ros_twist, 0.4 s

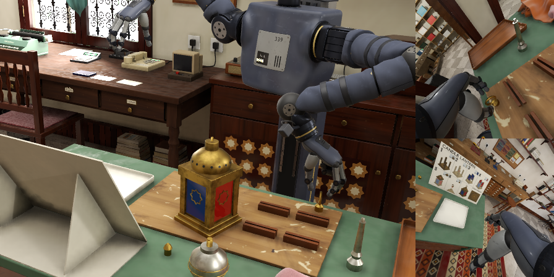R 473 -244 1155, 0 0 -100, 100 0 0, 96, tips 15 -12 123, 21 106 124, 4 106 125, -13 107 122, -28 104 102. L 358 370 874, 0 0 -100, 31 -95 0, 34, tips 16 -22 124, 24 -72 126, 6 -71 125, -10 -40 66, -21 -39 60. Base. Camera 1367 899 1433, -68 -63 -37, -69 72 4

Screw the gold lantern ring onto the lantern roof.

right_twist: {linear: {x: 0.000, y: 0.000, z: 0.000}, angular: {x: 0.00, y: 0.00, z: 0.00}}
right_gripper: {position: 0.096}
right_thumb: {thumb_x: 0.000, thumb_y: 0.000, thumb_z: 0.000}
right_index: {index_x: 0.000, index_y: 0.000, index_z: 0.000}
right_middle: {middle_x: 0.000, middle_y: 0.000, middle_z: 0.000}
right_ring: {ring_x: 0.000, ring_y: 0.000, ring_z: 0.000}
right_little: {little_x: 0.000, little_y: 0.000, little_z: 0.000}
left_twist: {linear: {x: -0.001, y: -0.002, z: -0.110}, angular: {x: 0.00, y: -0.02, z: 0.00}}
left_gripper: {position: 0.018}
left_thumb: {thumb_x: 0.000, thumb_y: -0.014, thumb_z: 0.000}
left_index: {index_x: 0.000, index_y: 0.020, index_z: 0.000}
left_middle: {middle_x: 0.000, middle_y: 0.018, middle_z: 0.000}
left_ring: {ring_x: 0.000, ring_y: 0.000, ring_z: 0.000}
left_little: {little_x: 0.000, little_y: 0.000, little_z: 0.000}
cmd_vel: {linear: {x: 0.000, y: 0.000}, angular: {z: 0.000}}
